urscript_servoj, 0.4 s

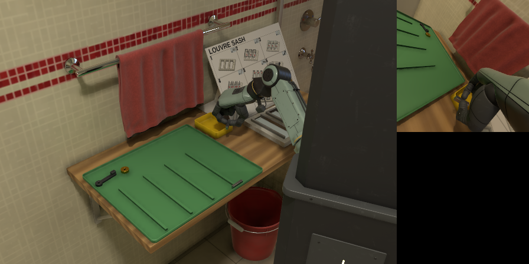R joints -40 7 108 28 -79 -49, 410 420 66, 15 13 -98, -1 99 13, 0, tips 22 45 128, 25 67 131, 8 54 76, -14 51 67. Torso joints 641. Base. Camera -752 54 832, 77 32 -55, 38 -93 0
servoj([-0.7060, 0.1296, 1.8847, 0.4827, -1.3843, -0.8500])
rq_move(255)
set_thumb([0.022, 0.045, 0.128])
set_index([0.025, 0.067, 0.131])
set_middle([0.008, 0.054, 0.076])
set_ring([-0.014, 0.051, 0.067])
set_torso([0.641])
set_base([0.000, 0.000, 0.0000])

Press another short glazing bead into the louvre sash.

servoj([-0.6280, 0.1220, 1.8953, 0.3090, -1.2926, -0.6850])
set_thumb([0.023, 0.050, 0.126])
set_index([0.025, 0.062, 0.128])
set_middle([0.008, 0.053, 0.076])
set_ring([-0.014, 0.052, 0.067])
